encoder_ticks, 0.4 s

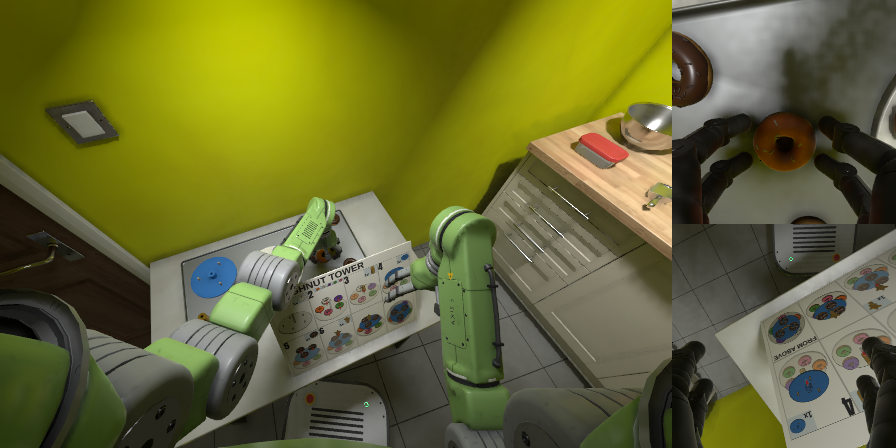R joints -5 -59 93 83 108 162 24, 349 -172 280, 0 0 -100, 0 100 0, 126, tips 18 -74 147, 18 74 147, -18 74 147, -18 -74 147. L joints -12 21 35 15 156 85 96, 570 90 27, 0 0 -100, -31 95 0, 55, tips 19 36 146, 18 -35 147, -18 -36 146, -18 36 146. Torso joints 844. Base. Camera 106 6 881, 58 5 -81, 8 -100 0
1986,1380,3103,2998,3277,3886,2315,126,18,-74,147,18,74,147,-18,74,147,-18,-74,147,1908,2292,2446,2220,3820,3010,3139,55,19,36,146,18,-35,147,-18,-36,146,-18,36,146,844,0,0,2048

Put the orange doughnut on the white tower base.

1986,1380,3103,2998,3277,3886,2315,126,18,-74,147,18,74,147,-18,74,147,-18,-74,147,1908,2308,2416,2219,3827,2990,3146,55,19,36,146,18,-35,147,-18,-35,146,-18,36,146,844,0,0,2048
